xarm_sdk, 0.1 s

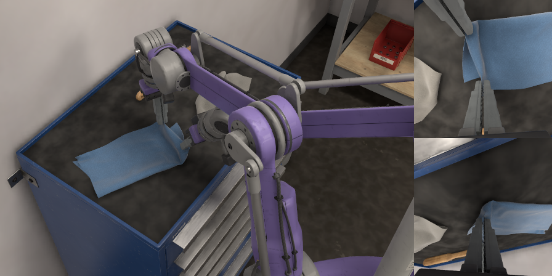R 385 302 1011, 41 32 -85, -38 91 16, 2. L 476 353 1016, -1 -3 -100, -29 96 -2, 2. Camera -391 416 1974, 63 -13 -77, -18 -98 2
right.set_servo_cartesian([384.8, 302.2, 1011.0, 169.3, 30.0, -162.5])
right.set_gripper_position(25)
left.set_servo_cartesian([475.6, 352.6, 1015.5, -178.7, -1.3, -163.2])
left.set_gripper_position(22)

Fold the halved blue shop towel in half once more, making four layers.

right.set_servo_cartesian([391.6, 281.7, 993.6, 171.5, 30.8, -161.9])
right.set_gripper_position(0)
left.set_servo_cartesian([480.5, 334.2, 1003.5, -183.3, -2.7, -163.0])
left.set_gripper_position(0)
